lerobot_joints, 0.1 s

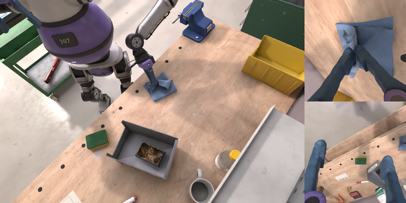R joints 127 5 -83 80 125 -105 82, 375 31 421, 0 0 -100, 0 100 0, 100. L joints 97 85 -122 131 -143 68 2, 412 430 52, 49 28 -82, -72 -41 -57, 2. Torso joints 280. Camera 896 475 783, -46 -7 -89, 6 99 -11
{"right_j1.pos": 126.7, "right_j2.pos": 5.2, "right_j3.pos": -82.9, "right_j4.pos": 79.7, "right_j5.pos": 125.2, "right_j6.pos": -104.8, "right_j7.pos": 81.6, "right_grip.pos": 100, "left_j1.pos": 97.2, "left_j2.pos": 84.7, "left_j3.pos": -122.0, "left_j4.pos": 131.5, "left_j5.pos": -143.3, "left_j6.pos": 68.5, "left_j7.pos": 2.0, "left_grip.pos": 2, "t1.pos": 280.0}

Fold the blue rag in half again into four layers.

{"right_j1.pos": 126.6, "right_j2.pos": 5.2, "right_j3.pos": -82.9, "right_j4.pos": 79.7, "right_j5.pos": 125.2, "right_j6.pos": -104.8, "right_j7.pos": 81.5, "right_grip.pos": 100, "left_j1.pos": 94.9, "left_j2.pos": 84.2, "left_j3.pos": -123.1, "left_j4.pos": 132.3, "left_j5.pos": -148.0, "left_j6.pos": 68.4, "left_j7.pos": 6.2, "left_grip.pos": 0, "t1.pos": 280.0}
